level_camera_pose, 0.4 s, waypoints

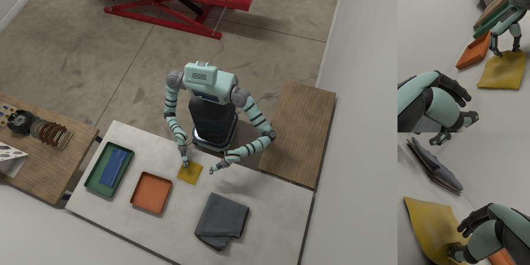R -239 1545 357, 3 91 -42, 7 -42 -90, 26, tips 13 19 105, 18 58 105, 4 58 105. L -48 1477 295, -23 97 -12, 84 26 48, 18, tips 13 -24 104, 18 -54 105, 3 -54 105. Base. Camera 1580, -9 93 36, 99 10 0
R440886339503591458507458410026t500500500i500500500m500500500 L488869324477597488584526548018t500500500i500500500m500500500 B500500500

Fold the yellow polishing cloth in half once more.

R447887332503593464507464407026t499501500 L488869324477597489584525548019m500499501
